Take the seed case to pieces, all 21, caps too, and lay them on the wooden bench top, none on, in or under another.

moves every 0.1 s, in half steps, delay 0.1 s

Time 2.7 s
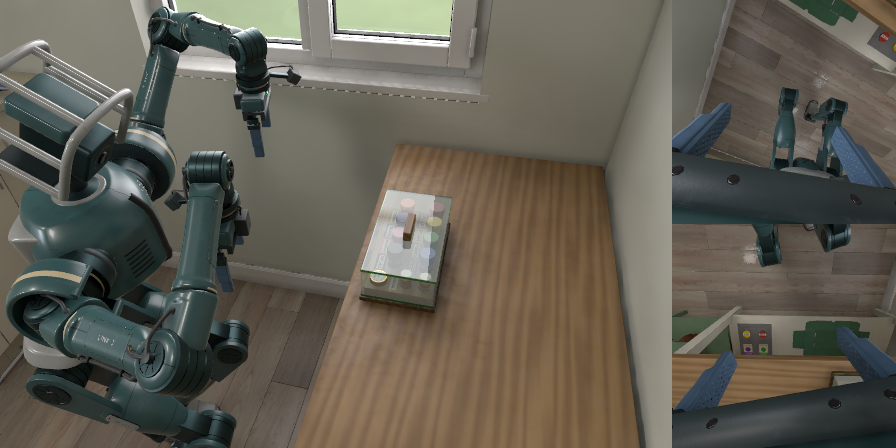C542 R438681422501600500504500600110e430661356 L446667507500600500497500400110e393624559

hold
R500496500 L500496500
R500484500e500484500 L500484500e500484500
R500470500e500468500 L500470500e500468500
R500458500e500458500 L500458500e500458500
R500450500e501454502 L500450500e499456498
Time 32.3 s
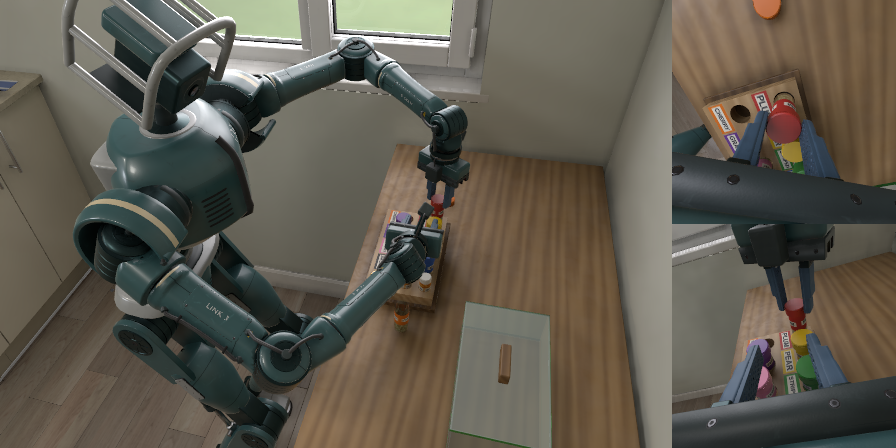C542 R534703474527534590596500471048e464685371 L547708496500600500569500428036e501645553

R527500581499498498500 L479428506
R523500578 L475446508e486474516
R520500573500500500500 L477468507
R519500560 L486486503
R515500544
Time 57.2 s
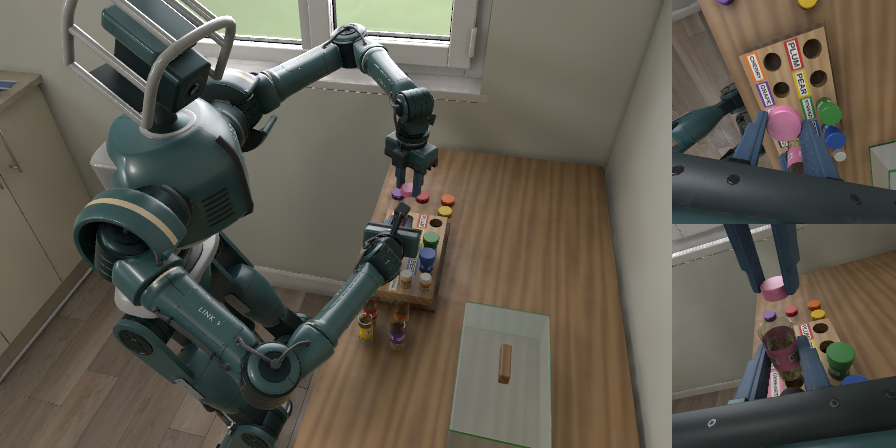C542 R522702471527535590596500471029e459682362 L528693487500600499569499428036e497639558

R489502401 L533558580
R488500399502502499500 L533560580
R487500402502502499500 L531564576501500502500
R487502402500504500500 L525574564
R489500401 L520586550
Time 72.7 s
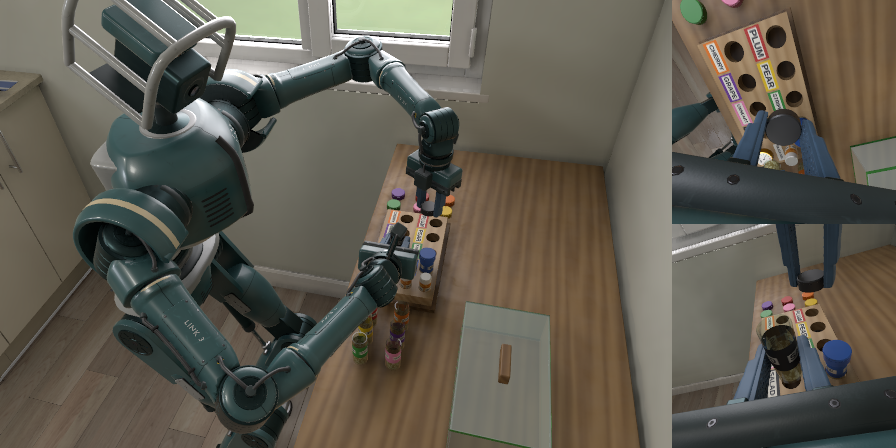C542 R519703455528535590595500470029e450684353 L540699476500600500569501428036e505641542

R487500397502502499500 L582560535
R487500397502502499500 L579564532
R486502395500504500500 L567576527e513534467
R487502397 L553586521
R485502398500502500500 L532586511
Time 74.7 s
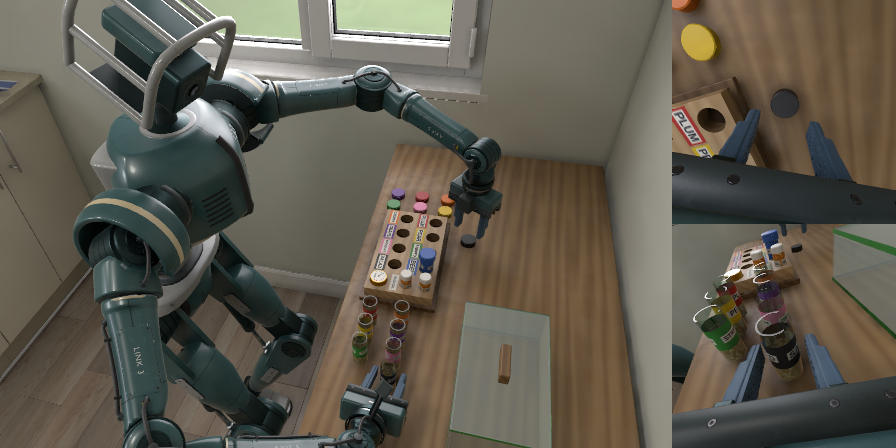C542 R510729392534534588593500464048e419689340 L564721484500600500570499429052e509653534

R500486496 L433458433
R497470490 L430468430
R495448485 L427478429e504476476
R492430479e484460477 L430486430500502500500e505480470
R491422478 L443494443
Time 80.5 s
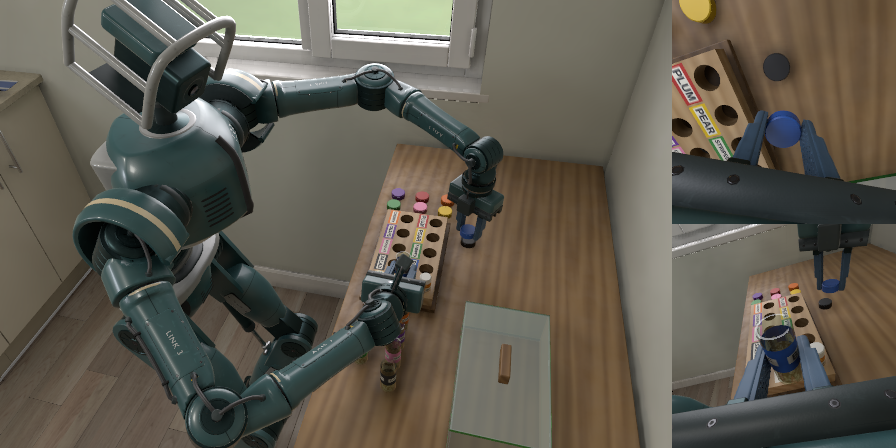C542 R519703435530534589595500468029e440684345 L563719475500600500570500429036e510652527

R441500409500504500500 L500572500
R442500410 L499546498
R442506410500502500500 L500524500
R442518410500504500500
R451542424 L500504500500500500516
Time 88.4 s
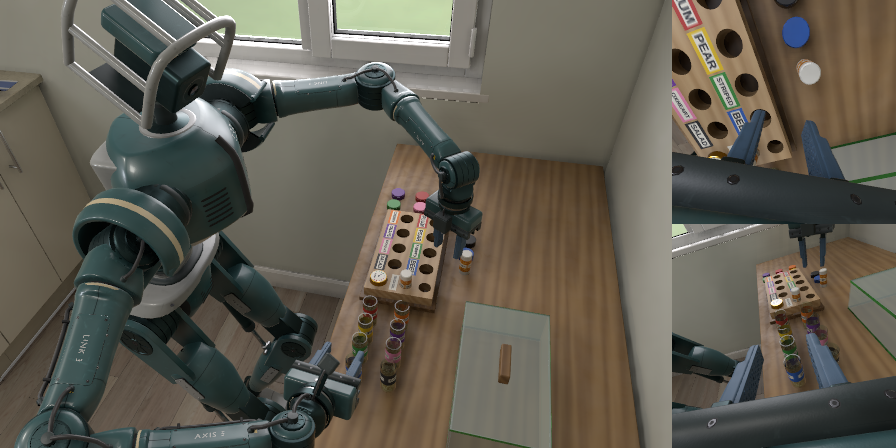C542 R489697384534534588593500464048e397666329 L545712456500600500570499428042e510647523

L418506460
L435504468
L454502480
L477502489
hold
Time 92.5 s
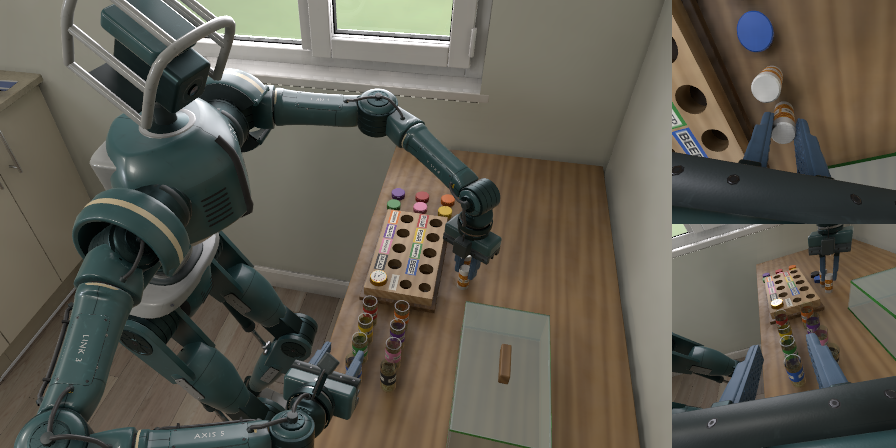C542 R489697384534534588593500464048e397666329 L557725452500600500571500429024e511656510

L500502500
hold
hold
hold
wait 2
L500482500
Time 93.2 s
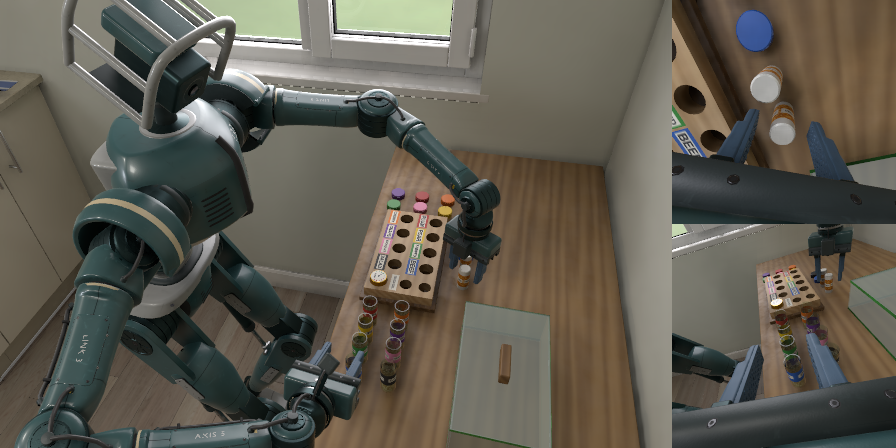C542 R489697384534534588593500464048e397666329 L557726452500600500571500429054e511656509

L498462501
L488444499
L475438499
L450456498
L428486498
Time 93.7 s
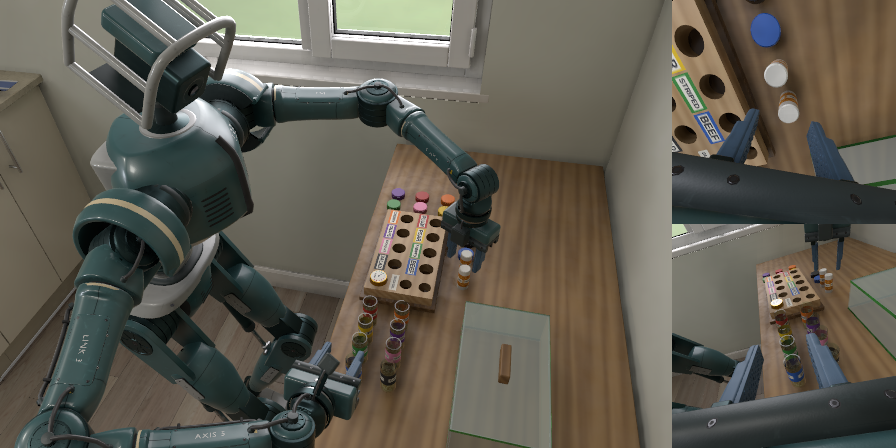C542 R489697384534534588593500464048e397666329 L554715452500600500571500429054e511650513

L412506499e498482537
L408514499e498490532
L405516498500502500500e499496521
L404516496
L409516496
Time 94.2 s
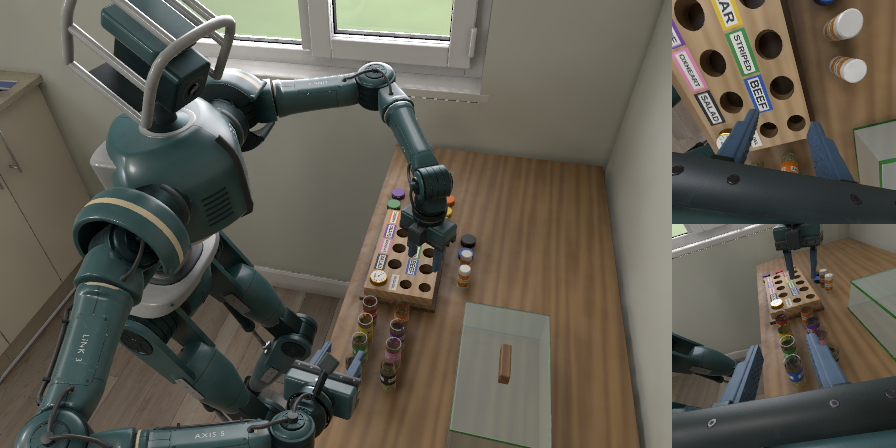C542 R489697384534534588593500464048e397666329 L533714451500600500570500429054e510646523

L414514498
L430514499
L453510499
L477504498
L493500499
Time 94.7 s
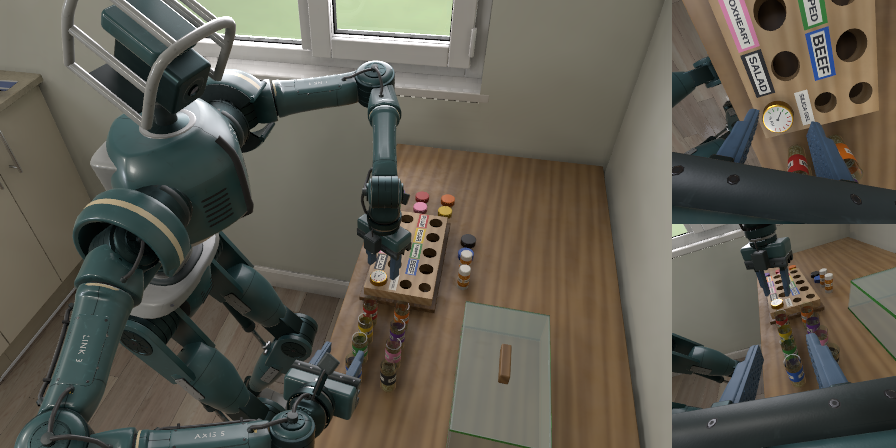C542 R489697384534534588593500464048e397666329 L511719451500600499570500429054e510647524

hold
hold
L502514499502500499500
L500528500502502499500
L499532498
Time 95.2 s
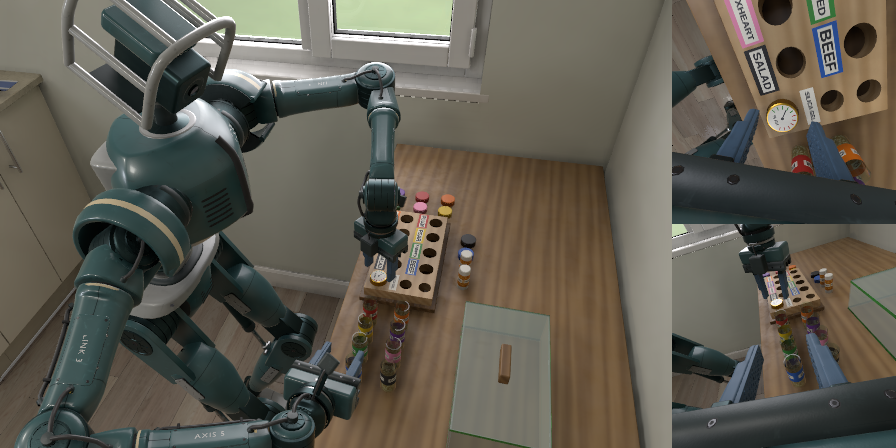C542 R489697384534534588593500464048e397666329 L509721450500600500570500428054e510648523

L499528498500500500460
L500518500500500500460
L501508502500500500460
L500502500500500500460
hold
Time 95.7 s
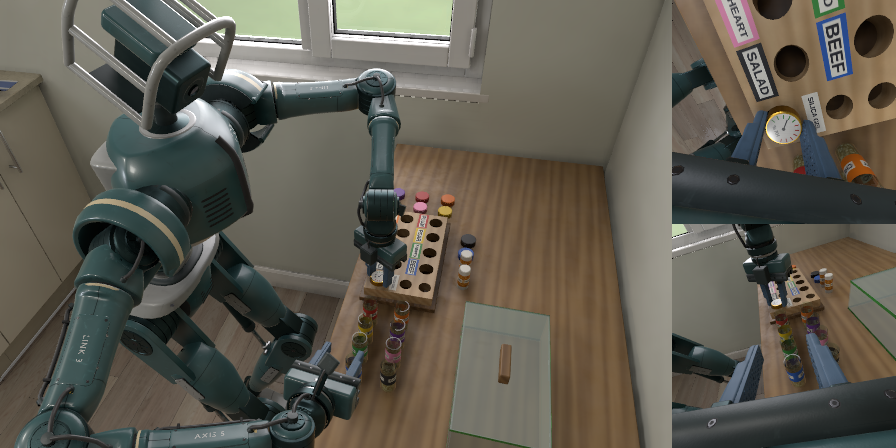C542 R489697384534534588593500464048e397666329 L509726450500600500569500428037e511651522

hold
L502498499
L502482499
L502464499
L502456499
L502458499
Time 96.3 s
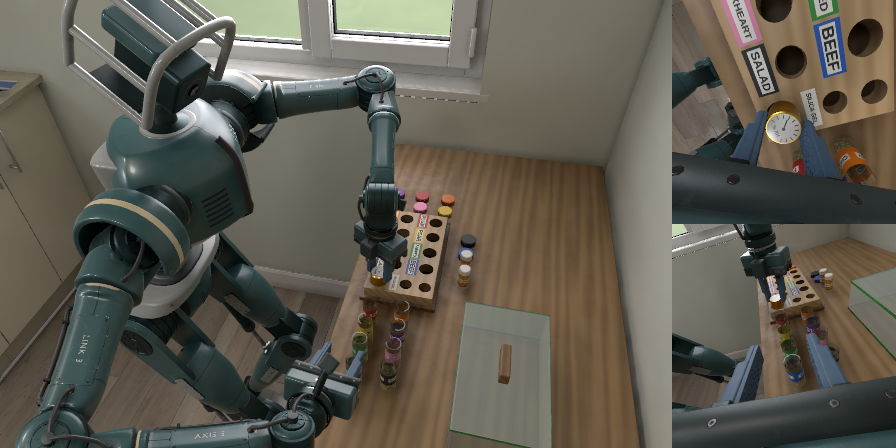C542 R489697384534534588593500464048e397666329 L509721450500600501569501428036e511649523

L500474500
hold
L500498500
hold
L504500500
L518500496
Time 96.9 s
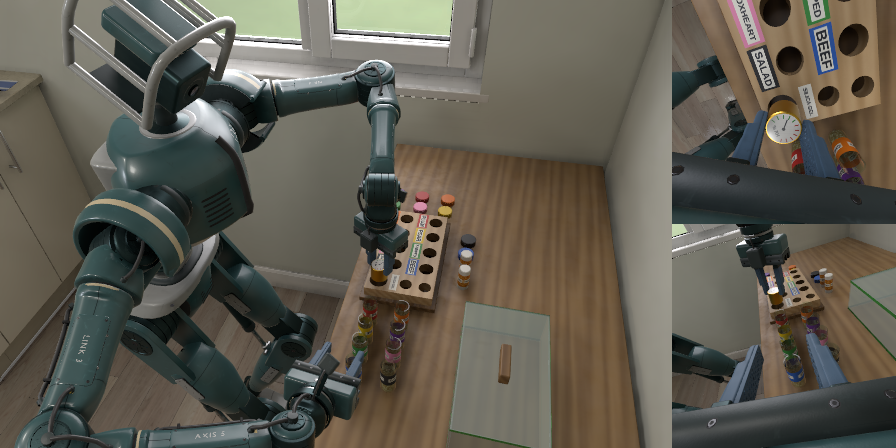C542 R489697384534534588593500464048e397666329 L509716450500600500569500428036e510646524

L537500493
L560500486
L582498481
L592498479
L592498479
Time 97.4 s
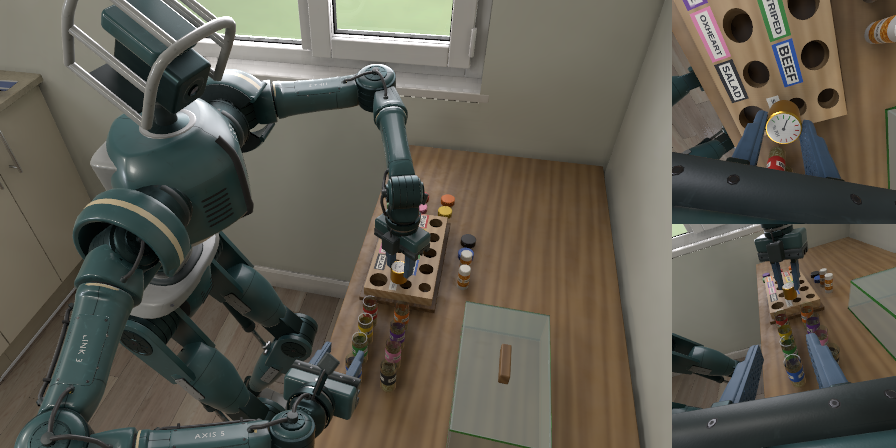C542 R489697384534534588593500464048e397666329 L520716448500600501569501428036e511647520

L593498481
L595500480499498498500
L586514480
L570532483
L544550489499500498500
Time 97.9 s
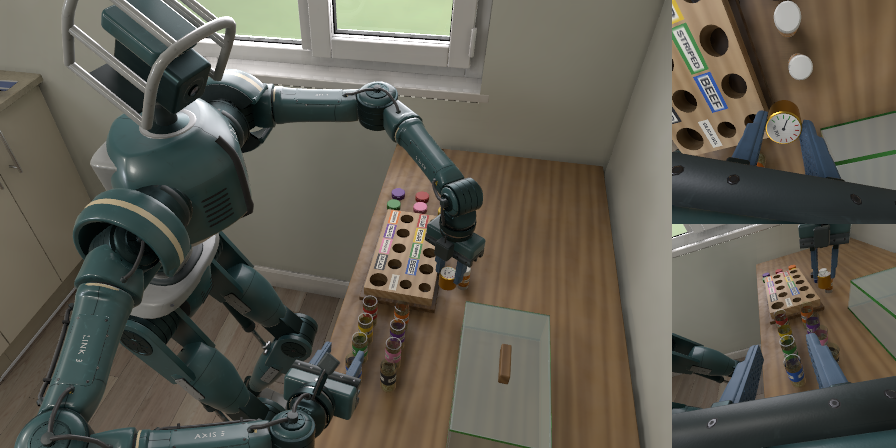C542 R489697384534535588593500464048e397666329 L548717442500600500570501429036e510652506

L520560495
L508548498
L502530499
hold
L500504500500500500518
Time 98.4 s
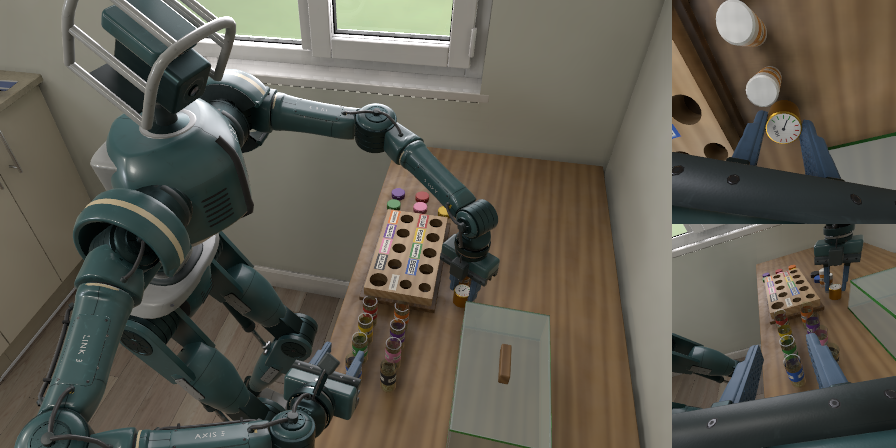C542 R489697384534535588593500464048e397666329 L554729441500600500570500429036e509659499

hold
L500500500
hold
hold
hold
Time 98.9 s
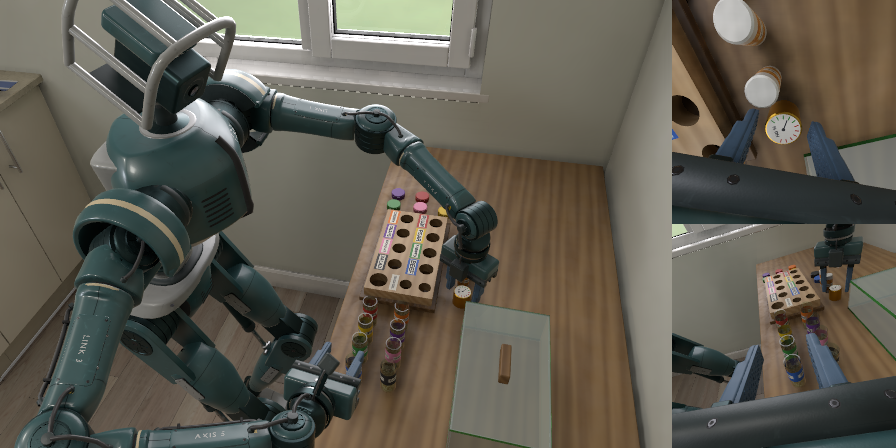C542 R489697384534534588593500464048e397666329 L554729441500600500570500429054e509660499

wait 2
L500480500
L500458500
L500432500
L500412500
L501402502e501440506
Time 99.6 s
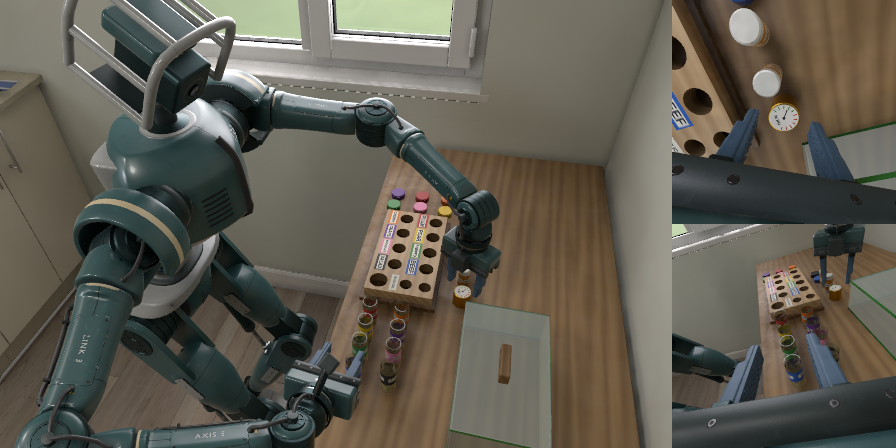C542 R489697384534534588593500464048e397666329 L554721441500600500570500429054e509655500

L498402505e500444509
L493406521e501450529
L485420537
L484444539
L485466532
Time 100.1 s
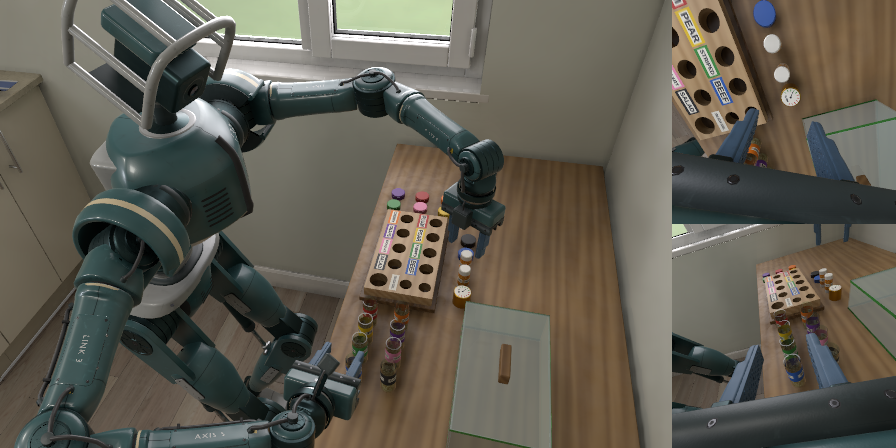C542 R489697384534534588593500464048e397666329 L552695445501600500570500429054e510640507

L491486518
hold
hold
hold
hold
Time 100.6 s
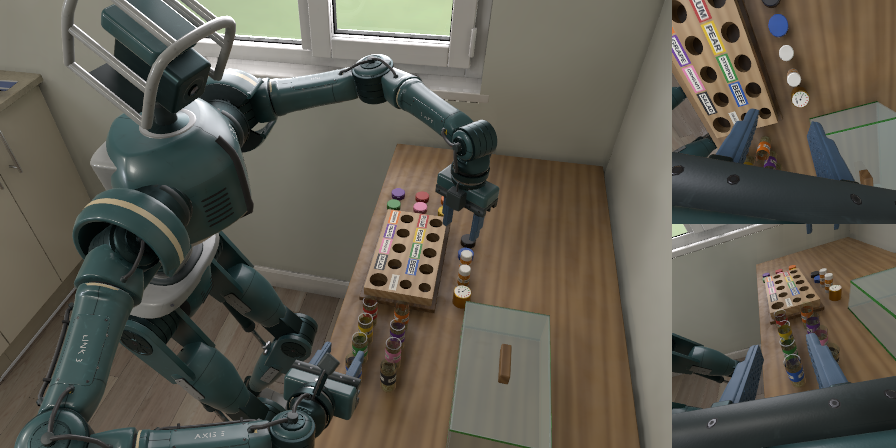C542 R489697384534534588593500464048e397666329 L550690449500600500570500429054e510638513

hold
hold
hold
hold
hold
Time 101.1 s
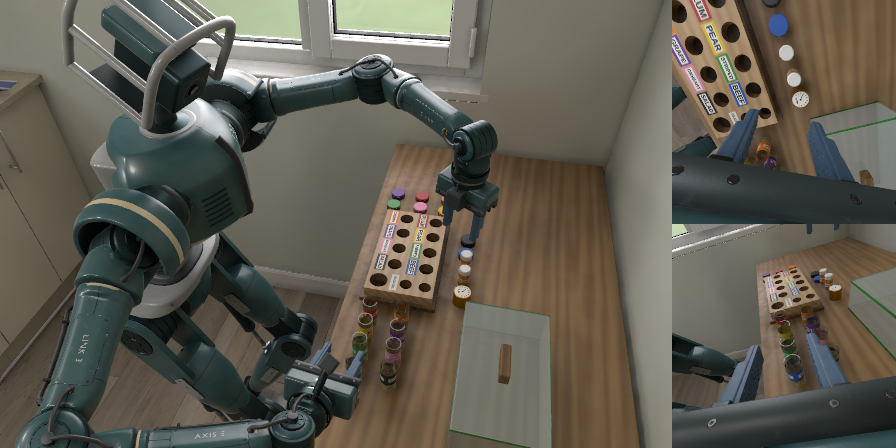C542 R489697384534534588593500464048e397666329 L550690449500600500570500429054e510638513

hold
hold
hold
hold
hold
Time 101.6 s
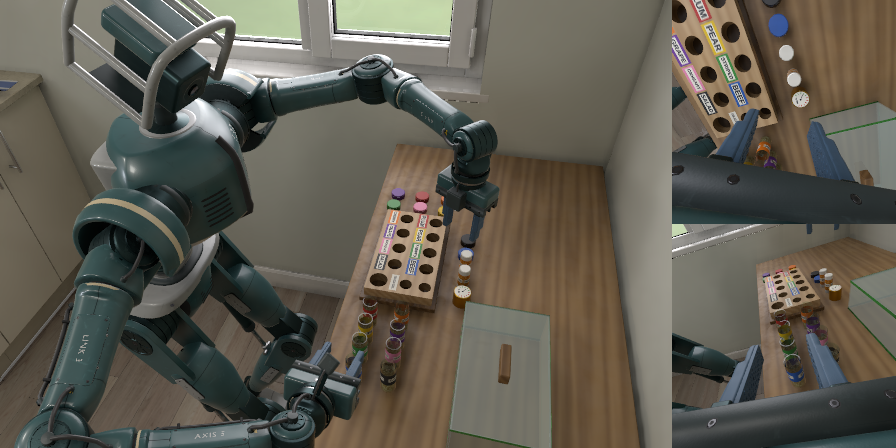C542 R489697384534534588593500464048e397666329 L550690449500600500570500429054e510638513

done
